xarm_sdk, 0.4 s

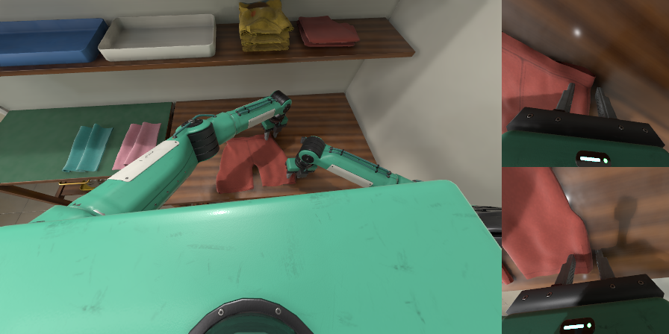R 395 -231 782, 0 7 -100, -4 -100 -6, 38. L 619 -164 782, -2 7 -100, 31 -95 -7, 39. Base. Camera 117 -10 1467, 44 -5 -90, -11 -99 0
right.set_servo_cartesian([394.8, -231.0, 782.1, -176.3, 0.2, -2.2])
right.set_gripper_position(293)
left.set_servo_cartesian([619.3, -163.8, 782.1, -175.9, 0.1, 18.1])
left.set_gripper_position(301)
base.move(0.0, 0.0, 0.0)

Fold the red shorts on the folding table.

right.set_servo_cartesian([395.3, -229.4, 773.1, -176.1, 0.2, -2.0])
left.set_servo_cartesian([618.9, -162.5, 772.5, -175.9, 0.1, 18.0])
left.set_gripper_position(291)
